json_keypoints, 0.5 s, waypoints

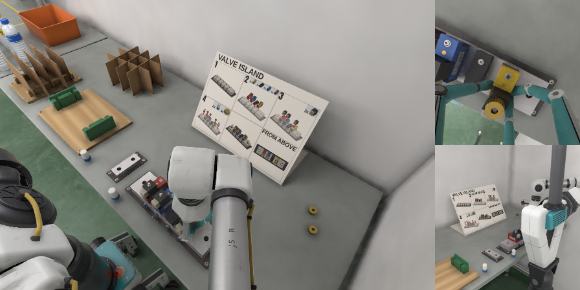R 302 -318 62, 3 9 -100, -7 -99 -9, 17, tips 0 -32 198, 7 4 196, -2 5 197. Base. Camera 134 -532 696, 51 42 -75, 65 -76 2
{"arm": {"points": [299.2, -328.7, 181.5, 303.8, -299.7, 63.7, 301.1, -336.7, 60.4], "thumb": [0.0, -32.1, 197.8], "index": [7.0, 3.9, 196.4], "middle": [-1.7, 4.6, 197.2]}, "base": [0.0, 0.0, 0.000]}

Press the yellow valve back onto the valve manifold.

{"arm": {"points": [298.3, -330.5, 173.6, 303.5, -296.4, 56.6, 299.9, -339.8, 52.0], "thumb": [0.0, 3.7, 187.7], "index": [-21.9, -12.3, 180.2], "middle": [27.5, -16.6, 178.0]}}
